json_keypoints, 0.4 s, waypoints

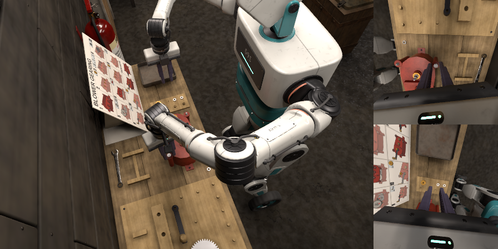R 392 -216 969, 0 0 -100, -100 -3 0, 24. L 469 102 918, 0 1 -100, 98 20 0, 24. Base. Camera 459 559 1824, -8 -52 -85, -96 27 -7
{"right": {"points": [392.1, -216.2, 1088.8, 414.5, -215.7, 968.9, 370.5, -217.2, 968.8]}, "left": {"points": [468.8, 101.1, 1037.5, 490.3, 106.1, 917.6, 447.1, 97.4, 917.5]}, "base": [0.0, 0.0, 0.000]}

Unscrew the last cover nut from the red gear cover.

{"right": {"points": [392.1, -216.3, 1088.8, 414.4, -215.8, 968.8, 370.4, -217.3, 968.7]}, "left": {"points": [468.6, 101.2, 1037.3, 492.5, 106.5, 917.3, 444.8, 97.1, 917.2]}}
